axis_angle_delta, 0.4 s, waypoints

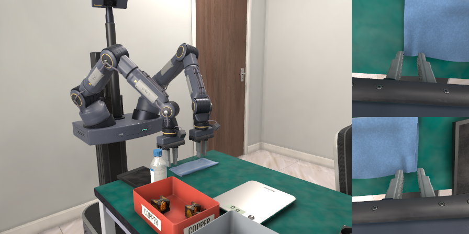R 536 -26 29, 0 0 -100, -1 -100 0, 24. L 536 145 26, -1 0 -100, -2 -100 0, 24. Camera 1345 -614 431, -78 59 -20, 61 79 -3

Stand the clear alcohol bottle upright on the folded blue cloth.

right position: 2.4 -3.2 8.2; gripper: 4.5
left position: -0.3 1.4 8.0; rotation: 0.78 -0.45 0.44 0.1
